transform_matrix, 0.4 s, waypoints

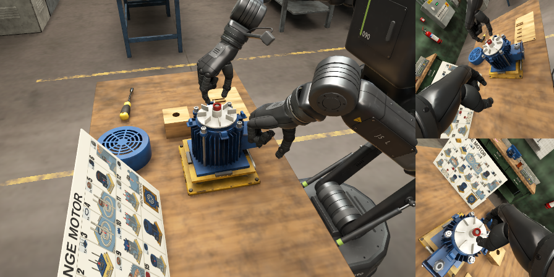R 560 58 257, 0 0 -100, 94 34 -1, 22, tips 15 21 124, 15 72 125, 6 43 74, -10 41 66, -22 40 59. L 496 291 263, 0 0 -100, -57 82 0, 21, tips 15 -21 124, 15 -72 126, 6 -43 74, -10 -40 66, -21 -39 59. Base. Camera 720 756 702, -15 -76 -64, -98 20 -1
right matrix: -0.341 0.940 -0.005 0.560 0.940 0.341 -0.002 0.058 0.000 -0.005 -1.000 0.257; gripper: 0.022; thumb: 0.015 0.021 0.124; index: 0.015 0.072 0.125; middle: 0.006 0.043 0.074; ring: -0.010 0.041 0.066; little: -0.022 0.040 0.059
left matrix: -0.820 -0.572 0.003 0.496 -0.572 0.820 0.001 0.291 -0.003 -0.001 -1.000 0.263; gripper: 0.021; thumb: 0.015 -0.021 0.124; index: 0.015 -0.072 0.126; middle: 0.006 -0.043 0.074; ring: -0.010 -0.040 0.066; little: -0.021 -0.039 0.059
base: 0.000 0.000 0.000

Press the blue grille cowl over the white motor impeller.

right matrix: -0.340 0.940 -0.006 0.562 0.940 0.340 -0.002 0.057 0.000 -0.006 -1.000 0.264; gripper: 0.023; thumb: 0.015 0.020 0.124; index: 0.015 0.073 0.125; little: -0.021 0.039 0.060
left matrix: -0.815 -0.580 -0.004 0.498 -0.580 0.815 -0.007 0.290 0.007 -0.003 -1.000 0.264; gripper: 0.022; thumb: 0.014 -0.021 0.124; middle: 0.006 -0.044 0.074; ring: -0.010 -0.040 0.065
